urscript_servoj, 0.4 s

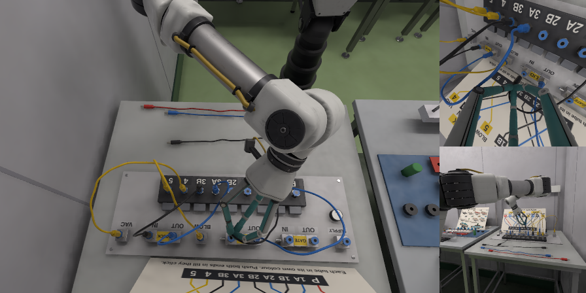R joints 103 50 -99 89 -120 82 143, 709 -356 124, 45 -38 -81, 27 92 -29, 0, tips 0 -5 200, 2 3 201, -4 5 200. Torso joints 304. Base. Camera 762 -381 654, -43 0 -90, 3 100 -1
servoj([1.8021, 0.8743, -1.7291, 1.5567, -2.1027, 1.4295, 2.4944])
rq_move(255)
set_thumb([0.000, -0.005, 0.200])
set_index([0.002, 0.003, 0.201])
set_middle([-0.004, 0.005, 0.200])
set_torso([0.304])
set_base([0.000, 0.000, 0.0000])

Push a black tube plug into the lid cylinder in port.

servoj([1.7787, 0.9004, -1.7467, 1.6251, -2.1863, 1.3813, 2.6443])
rq_move(245)
set_thumb([0.000, 0.007, 0.196])
set_index([-0.011, -0.006, 0.195])
set_middle([0.008, -0.004, 0.194])
set_torso([0.307])
set_base([0.000, 0.000, -0.0002])
